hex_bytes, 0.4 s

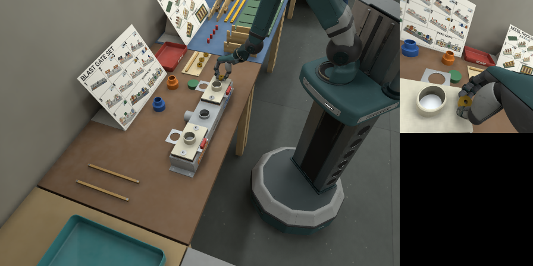R 60 878 1047, -21 96 -19, -66 0 75, 19, tips 11 30 123, 24 60 124, 5 67 125. Base. Camera 1801, -3 78 63, 100 4 0

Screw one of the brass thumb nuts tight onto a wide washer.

8347ED8128027FD7D6F588008008008008008008008008008018007FC
